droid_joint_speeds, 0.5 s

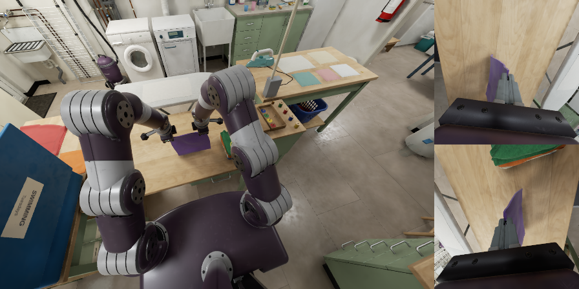R joints -15 40 -7 115 -23 13 -53, 516 -86 1018, 35 0 -94, -94 1 -35, 4. L joints -16 39 -8 115 -22 14 -54, 518 83 1025, 35 0 -93, 93 0 35, 3. Torso joints 778. Base. Camera 11 -21 1642, 53 -16 -83, -29 -96 0

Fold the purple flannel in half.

[-0.04, -0.05, 0.17, 0.16, -0.31, -0.15, 0.38, 0.99, -0.05, -0.04, 0.14, 0.17, -0.24, -0.13, 0.30, 0.98, 0.000, 0.000, 0.000, 0.000]
